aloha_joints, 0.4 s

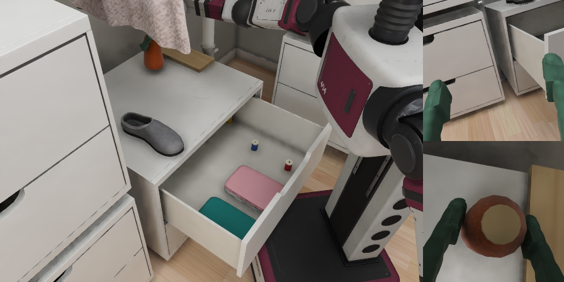R joints 27 62 41 -139 52 21, 493 -662 339, 40 -49 -78, -77 -63 0, 59. L joints -11 43 61 141 -82 62, 300 326 232, 53 -84 -7, -84 -54 3, 100. Torso joints 494. Camera 461 520 1020, -12 -68 -72, -99 15 1
[-0.185, 0.757, 1.067, 2.469, -1.436, 1.079, 1.00, 0.472, 1.078, 0.708, -2.430, 0.901, 0.368, 0.59, 0.494]

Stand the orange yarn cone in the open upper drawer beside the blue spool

[-0.183, 0.757, 1.063, 2.468, -1.438, 1.079, 1.00, 0.101, 1.210, 1.296, -2.239, 0.947, 0.483, 0.46, 0.494]
